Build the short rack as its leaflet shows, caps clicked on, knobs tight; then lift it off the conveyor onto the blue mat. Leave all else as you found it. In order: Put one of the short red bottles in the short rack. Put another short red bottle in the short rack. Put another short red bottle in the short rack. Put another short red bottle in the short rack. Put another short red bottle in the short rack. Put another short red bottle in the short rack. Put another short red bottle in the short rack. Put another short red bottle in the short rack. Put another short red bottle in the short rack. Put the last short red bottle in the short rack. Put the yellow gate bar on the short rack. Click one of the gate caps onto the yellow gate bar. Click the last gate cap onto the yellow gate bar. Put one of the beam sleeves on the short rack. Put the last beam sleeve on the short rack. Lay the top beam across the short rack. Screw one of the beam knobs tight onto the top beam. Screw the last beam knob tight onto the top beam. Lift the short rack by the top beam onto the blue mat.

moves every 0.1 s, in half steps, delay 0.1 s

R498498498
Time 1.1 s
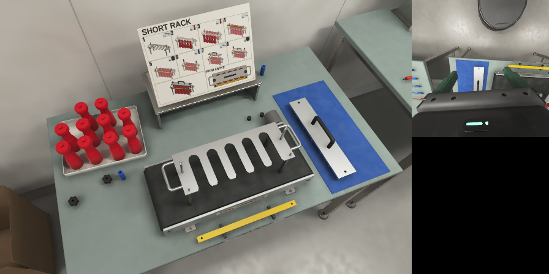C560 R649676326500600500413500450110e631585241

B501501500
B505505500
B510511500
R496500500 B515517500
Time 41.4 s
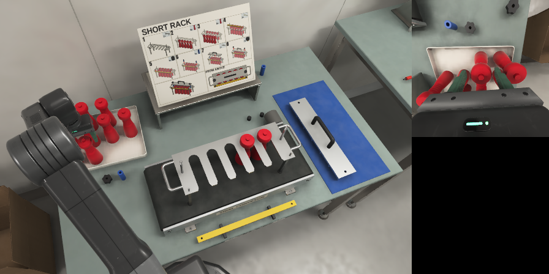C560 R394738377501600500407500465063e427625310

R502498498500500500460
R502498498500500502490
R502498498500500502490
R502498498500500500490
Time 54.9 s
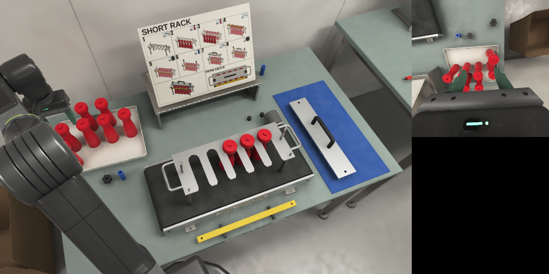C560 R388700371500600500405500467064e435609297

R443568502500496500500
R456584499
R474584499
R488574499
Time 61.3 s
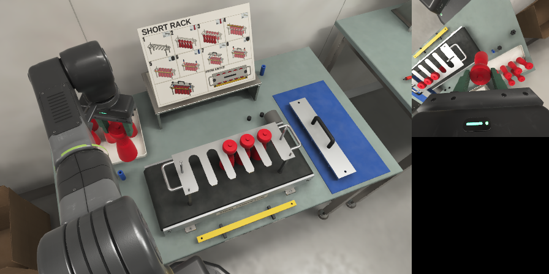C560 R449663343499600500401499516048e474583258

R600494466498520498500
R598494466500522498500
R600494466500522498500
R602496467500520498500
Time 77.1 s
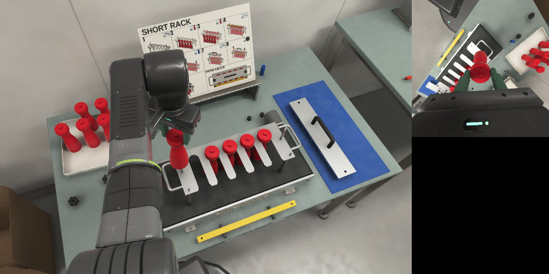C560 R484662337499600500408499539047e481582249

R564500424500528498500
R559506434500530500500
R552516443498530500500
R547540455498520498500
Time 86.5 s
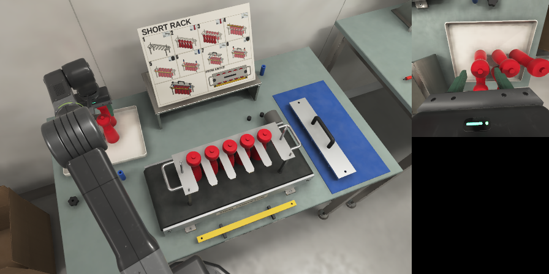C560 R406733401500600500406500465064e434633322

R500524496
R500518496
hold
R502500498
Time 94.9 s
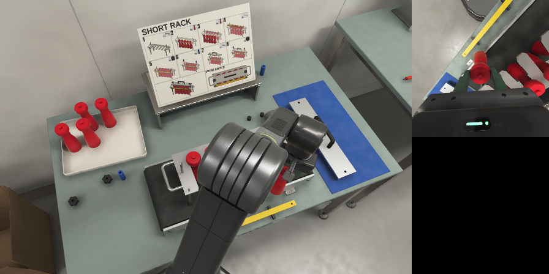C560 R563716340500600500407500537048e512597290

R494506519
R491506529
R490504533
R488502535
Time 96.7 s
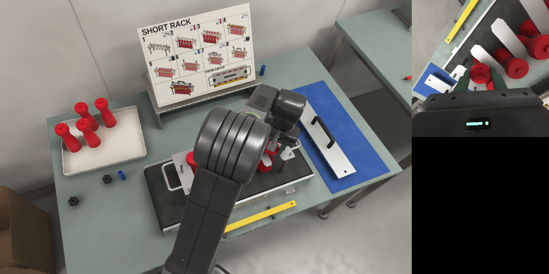C560 R555718362500600500407500537048e510604303

R500498496
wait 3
R498500498500500500516
hold
hold
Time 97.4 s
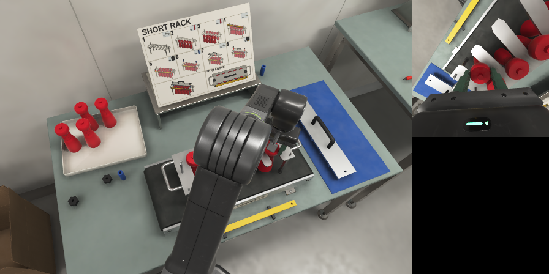C560 R556718361500600500407500537048e510604303

hold
hold
hold
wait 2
R498486500
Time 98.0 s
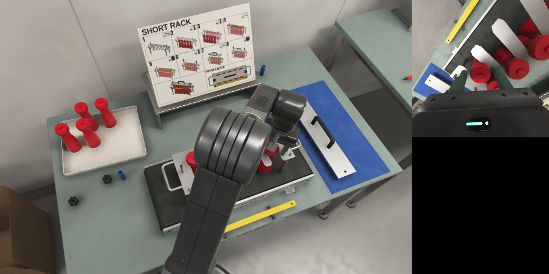C560 R556718361500600500407500537064e510604303

R498470500
R498450498
R496432498
R484416502
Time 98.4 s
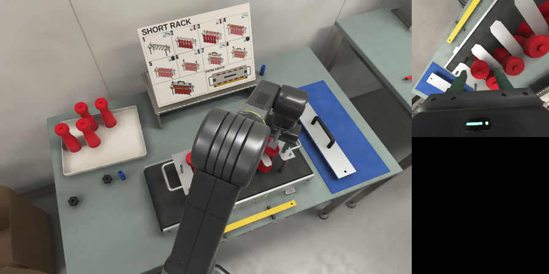C560 R555712362500600500407500537064e509602300

R467410507
R442424512500494500500
R420448518500488500500
R403474522500486500500
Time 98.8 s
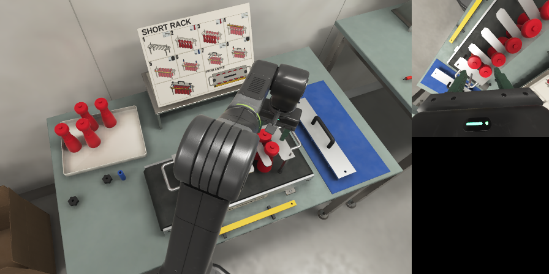C560 R548694363500600500407500536064e502596293

R393494521500486500500
R393502521500486500500
R397502523500486500500
R399504521500486502500
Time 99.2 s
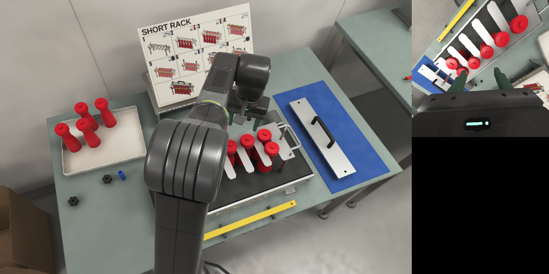C560 R526691368501600500403501525064e492593291

R399504519500486502500
R395502519502488500500
R393502519502488500500
R394502515500486502500
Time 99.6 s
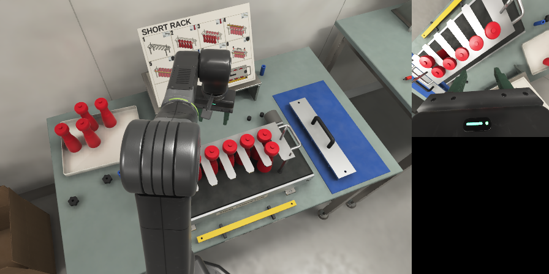C560 R504693373501600500401501515064e484593292

R396502515500486502500
R398502515500486500500
R398502515500488500500
R398504517500488502500
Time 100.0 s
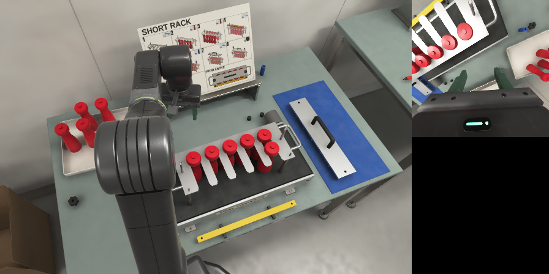C560 R481693377501600500400501505064e475594293

R399504521502486502500
R399504523502486502500
R397502523500488500500
R395502523500488500500
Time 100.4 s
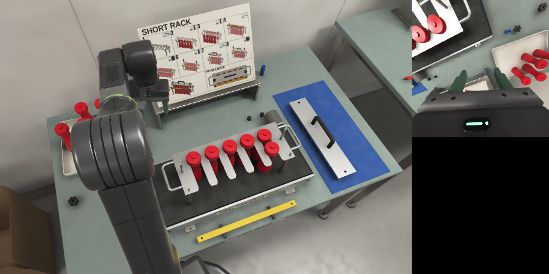C560 R458694381500600500400500495064e466597297

R395502523502486502500
R397502519502486502500
R398502517500486500500
R395504519500486500500
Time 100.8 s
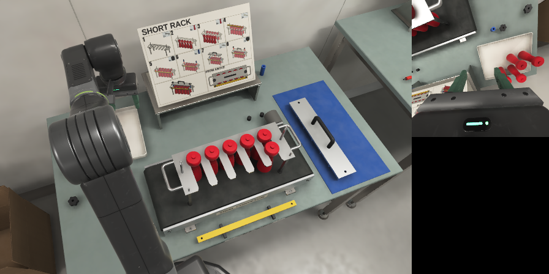C560 R435695386500600500401500485064e455603302

R395508523500486502500
R399508523500486502500
R403510522500484502500
R408524518502482500500
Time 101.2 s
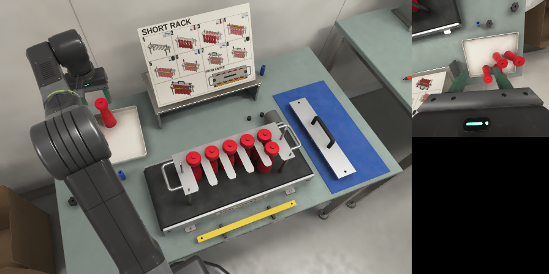C560 R412697391501600499403500475064e443612308

R414542517502486500500
R426562512500492502500
R443576510
R463582506
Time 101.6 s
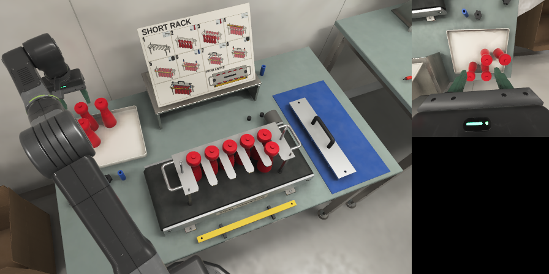C560 R393706395501600500406500465064e431625314

R480582502
R492574497
R500562496
R502546496
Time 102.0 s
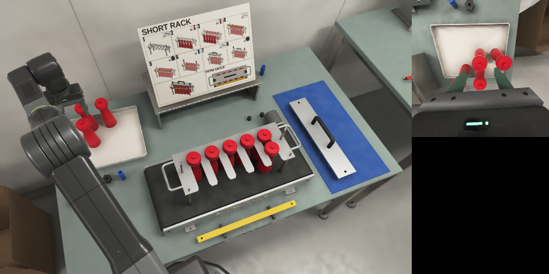C560 R387724396500600499406500465064e426635317

R502536498
R500532498
R502530498
R502526498
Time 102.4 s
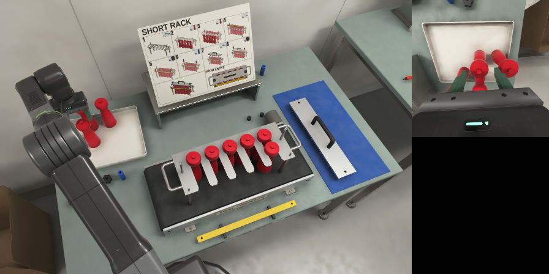C560 R387733395500600500406500465064e425638319

R504518500
R504510498
R502502498
hold
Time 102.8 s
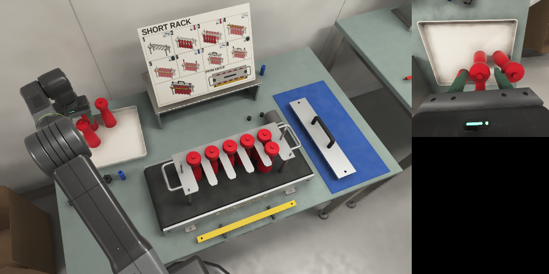C560 R387738396500600500406500465064e424640320

hold
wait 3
R504498500
hold
hold
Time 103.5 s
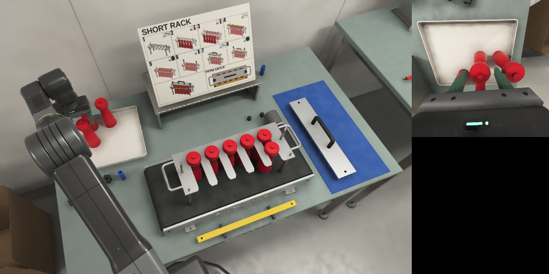C560 R388738396500600500406500465064e424640320

hold
R500498498500500500460
R500498498500500500460
R500498498500500500460
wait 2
R502500498500500500490
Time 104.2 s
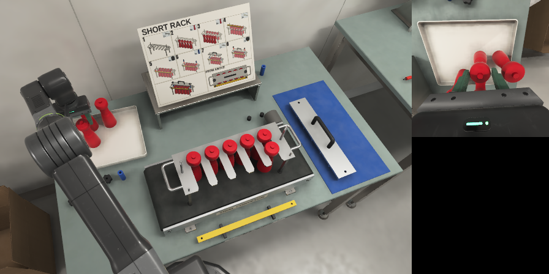C560 R387738396500600500406500465048e424640320

R502500498500500500490
R502500498500500500490
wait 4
R502488498
R504474496
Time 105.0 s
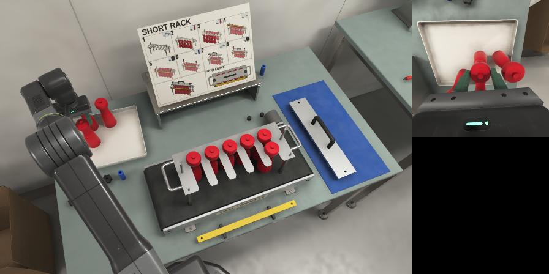C560 R387738396500600499406500465048e424640320

R505452494
R505434492
R503416490
R501404488
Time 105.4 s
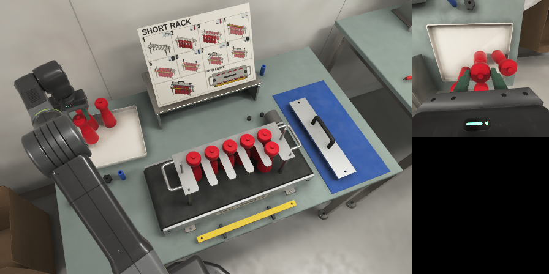C560 R388726395500600500406500465048e426635318

R503398486
R510396485
R518394484
R526392483
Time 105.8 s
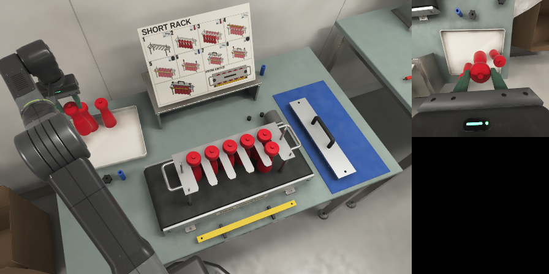C560 R389704392500600500406500465048e430625312

R532400479
R541410476
R553424472
R566436467500504500500
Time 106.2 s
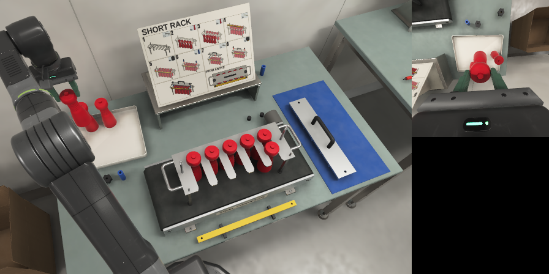C560 R397683387500600500407500465048e437614306

R578448464500512500500
R586460463500518498500
R592474464500520498500
R594484464500518500500
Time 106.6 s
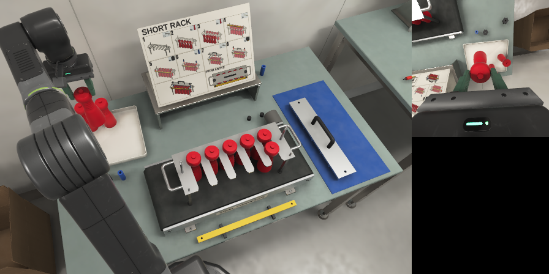C560 R415673380500600500403500474048e448602296

R597492462500516500500
R599496460498514500500
R599500462498512498500
R598502464500512498500
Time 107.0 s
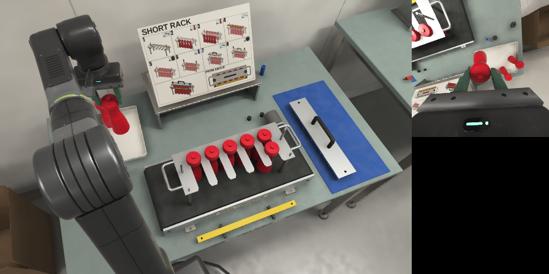C560 R436672372500600500401500486048e460593287

R599500462500514500500
R597496462500514500500
R597494460500512498500
R597492460500512498500
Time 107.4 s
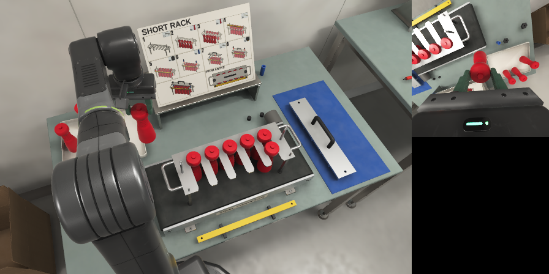C560 R458672365500600500400500495048e470588278

R597494460500514500500
R597496462500514500500
R599498462500512498500
R601498461500512498500
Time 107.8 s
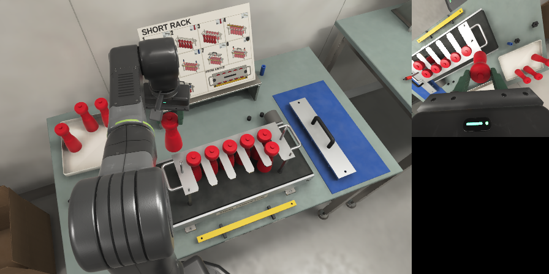C560 R479671357499600500400499505048e477585269

R603498461500514498500
R601498463498514498500
R596498464498512498500
R592500464500512500500
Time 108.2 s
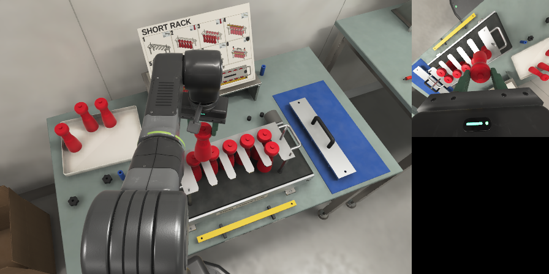C560 R502671349500600500401500515048e482584263

R592498464500514500500
R594496464500514498500
R596498464500512498500
R596500464500514498500
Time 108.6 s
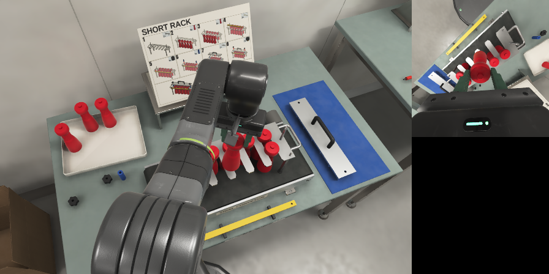C560 R523671341500600500403499525048e486583261

R594508464498516498500
R590522465498518498500
R577546476
R558570486500504498500
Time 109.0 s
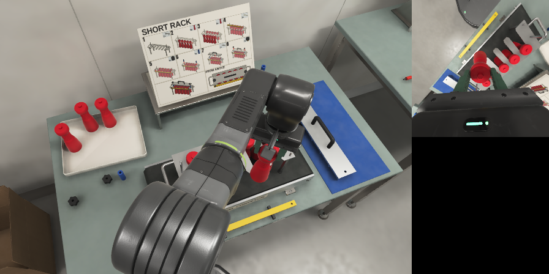C560 R543675334500600500407500536048e491584263

R533590495
R512598501
R500590504
R493578505
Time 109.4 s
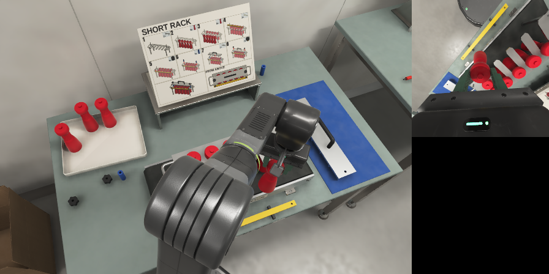C560 R550695333500600500407500537048e498587272

R493568505
R495560506
R498548502
R498538500
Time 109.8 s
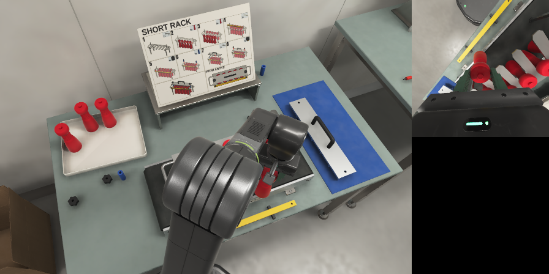C560 R549709335501600500407501537048e502590281

R498526498
R498516498
R498508498
hold
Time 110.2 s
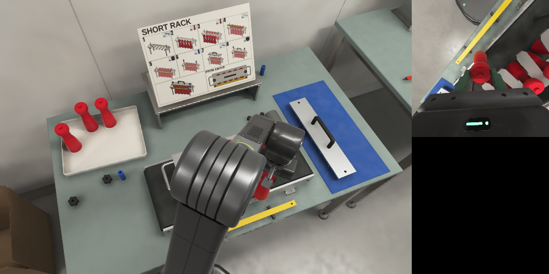C560 R549715335501600500407501537048e504592284

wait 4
R496498500
hold
hold
hold
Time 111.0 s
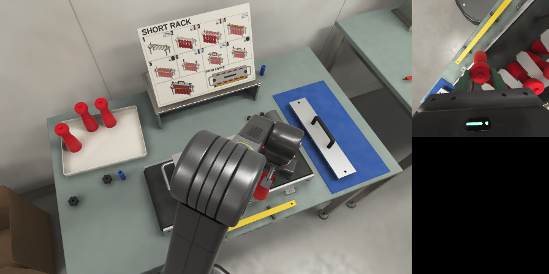C560 R548715335501600500407501537048e504592285

R497504506
R494510515
R491510527
R488506533
R486502535
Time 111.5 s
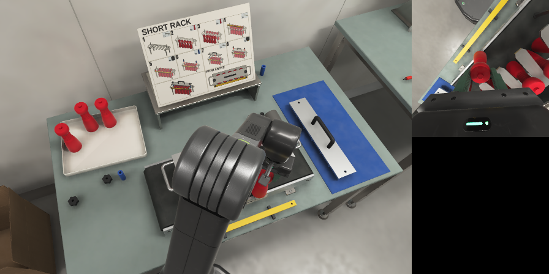C560 R548717338501600500407501537048e504594287

R484498537
R484498537
R484500537
R484502537
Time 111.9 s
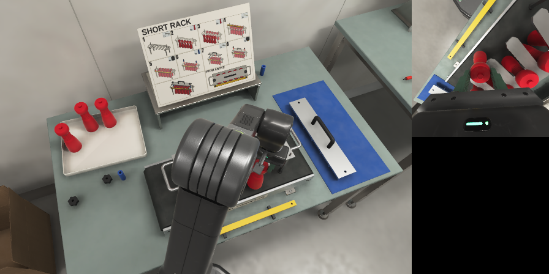C560 R544717346501600500407501537048e503596292

R484500535
R485500529
R490498521
R493502511
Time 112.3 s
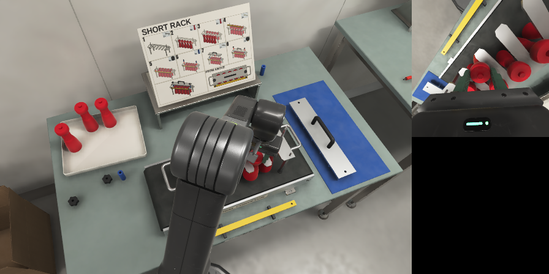C560 R541717354501600500407501537048e502598296

R495504506
R498504502
hold
hold
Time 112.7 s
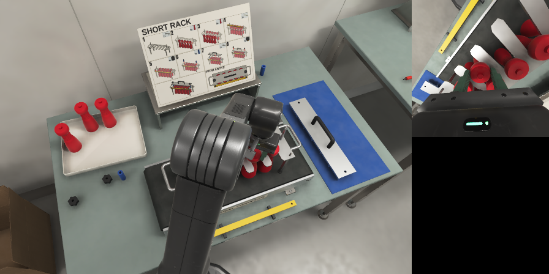C560 R540718356501600500407501537048e502598298

R500500498500500500516
hold
hold
hold
hold
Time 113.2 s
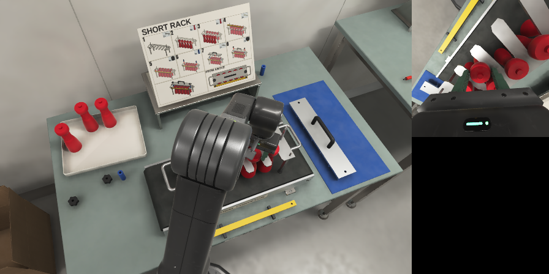C560 R541718356500600500407500537063e502599298

hold
hold
R498498498
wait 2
R498488498
R500472498
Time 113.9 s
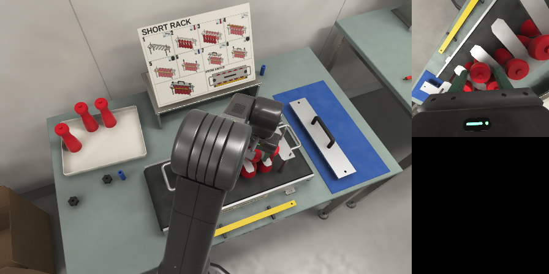C560 R540718356500600500407501537064e502599298

R500452500
R500436500
R490420501
R475412503
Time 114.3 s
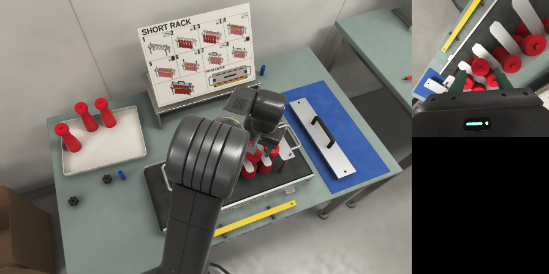C560 R541709356501600500407501537064e500595293

R449424507500496500500
R426444512500494500500
R410470516500488500500
R402490518500484502500
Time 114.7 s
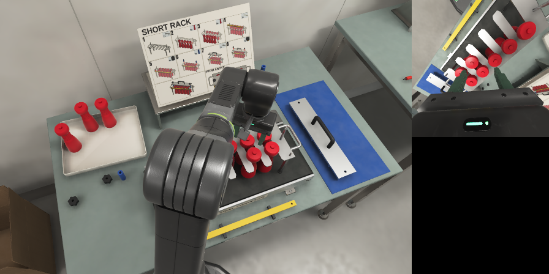C560 R530693358501600500406501535064e493591285

R399498519500484502500
R399500519500486500500
R399504521500488500500
R401506522500488502500
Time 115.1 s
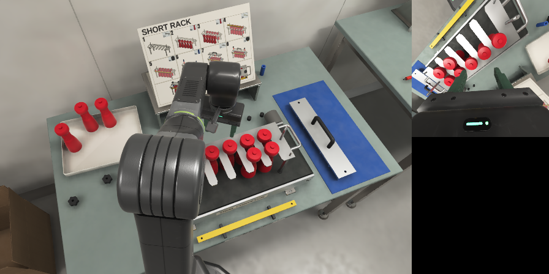C560 R509692362501600500403501524064e486590284

R403506520500488502500
R404504518502488500500
R400504517502486500500
R396504515500486502500
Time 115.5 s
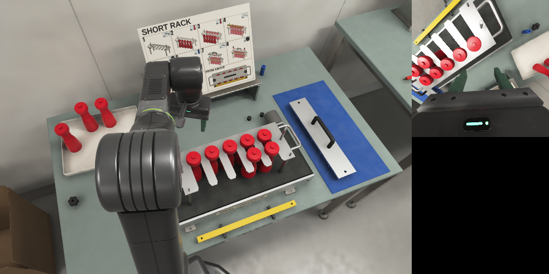C560 R487693367501600500401501515064e478591286

R398504515500488502500
R400504515500488502500
R402502518500488502500
R401498522502488500500
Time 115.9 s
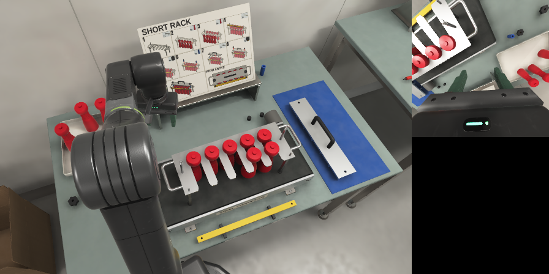C560 R465694371501600500400501505064e470593289

R401498522502488500500
R399500519500486502500
R401500522500488502500
R401496522500488500500
